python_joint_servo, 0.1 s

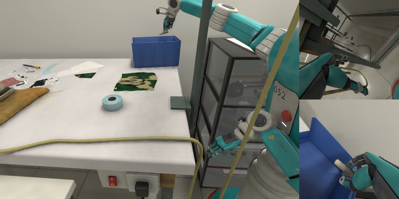R joints 135 58 -112 40 68 -81 60, 397 -489 932, 15 2 -99, 18 -98 1, 3, tips 11 20 72, 12 37 73, 4 29 44, -6 27 39, -14 27 36. L joints 7 16 -68 129 -32 -97 61, 207 -7 631, 0 0 -100, -100 0 0, 63, tips 10 8 81, 14 -69 82, 3 -70 83, -8 -70 80, -19 -69 68. Torso joints 183. Camera 398 357 1058, 9 -85 -52, -100 -9 -3
right.servo_j([2.361, 1.008, -1.963, 0.697, 1.184, -1.419, 1.044])
right.gripper.move(0.003)
right.move_thumb(0.011, 0.020, 0.072)
right.move_index(0.012, 0.037, 0.073)
right.move_middle(0.004, 0.029, 0.044)
right.move_ring(-0.006, 0.027, 0.039)
right.move_little(-0.014, 0.027, 0.036)
left.servo_j([0.128, 0.272, -1.190, 2.246, -0.556, -1.697, 1.060])
left.gripper.move(0.063)
left.move_thumb(0.010, 0.008, 0.081)
left.move_index(0.014, -0.069, 0.082)
left.move_middle(0.003, -0.070, 0.083)
left.move_ring(-0.008, -0.070, 0.080)
left.move_little(-0.019, -0.069, 0.068)
torso.move(0.183)

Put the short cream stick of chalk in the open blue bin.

right.servo_j([2.357, 1.008, -1.963, 0.698, 1.184, -1.417, 1.046])
right.gripper.move(0.000)
right.move_thumb(0.012, 0.023, 0.071)
right.move_index(0.013, 0.034, 0.071)
right.move_middle(0.004, 0.029, 0.045)
right.move_ring(-0.007, 0.027, 0.039)
